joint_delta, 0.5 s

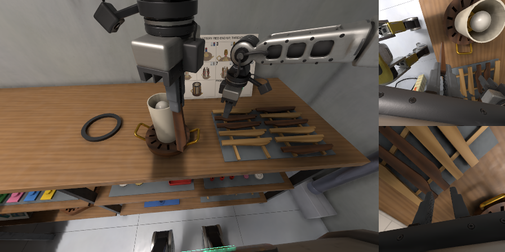R joints 108 39 -114 96 -77 76 -5, 471 -184 105, 0 0 -100, -84 54 -1, 31. L joints 117 16 -86 104 -62 94 -28, 329 -1 266, 1 0 -100, 88 -47 1, 7. Torso joints 417. Base. Head -5 48. Camera 119 -7 428, 67 -6 -74, -9 -100 0

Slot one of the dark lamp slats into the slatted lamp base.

R478487520485489505296500 L471527532535487527323493 B500500500
